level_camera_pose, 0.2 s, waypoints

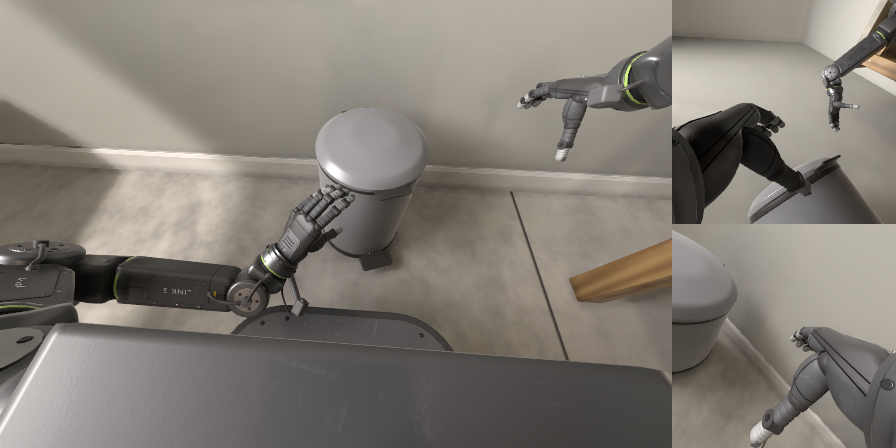R 351 304 359, 0 100 0, -10 0 99, 81, tips 13 -25 95, 17 104 95, 3 104 96, -11 104 94, -25 100 75. L 10 377 233, 75 21 63, -16 98 -13, 79, tips 12 7 104, 18 -85 105, 4 -85 105, -10 -86 103, -23 -83 88. Camera 758, 0 87 50, 100 0 0
R588576340500600500490500599081t500500500i500500500m500500500r500500500l500500500 L503594308575521563484598487079t500500500i500500500m500500500r500500500l500500500

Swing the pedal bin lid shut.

Rt500500499 L499593306575521563484598487079t500499500i500499499r500501500l500498499
